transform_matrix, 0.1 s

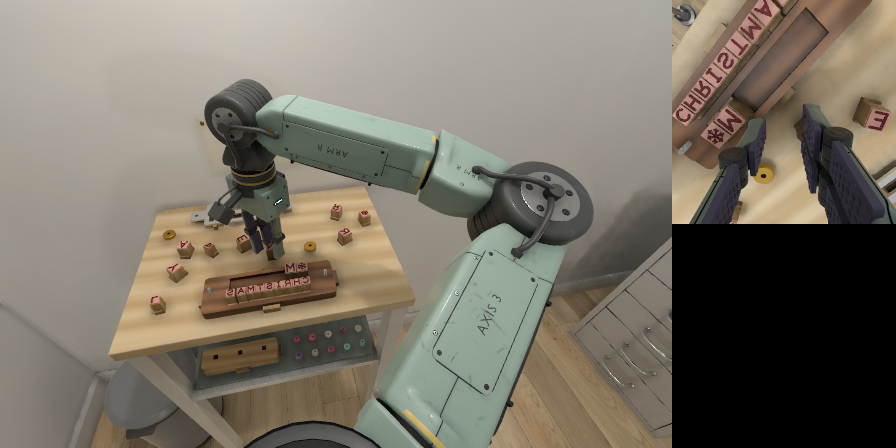R 633 31 69, 0 0 -100, 73 68 0, 29. Base. Camera 237 -16 476, 72 -14 -68, -19 -98 0
matrix: -0.681 0.733 -0.004 0.633 0.733 0.681 0.002 0.031 0.004 -0.002 -1.000 0.069; gripper: 0.029
base: 0.000 0.000 0.000

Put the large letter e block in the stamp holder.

matrix: -0.781 0.625 -0.004 0.641 0.625 0.781 0.001 0.038 0.004 -0.002 -1.000 0.068; gripper: 0.031
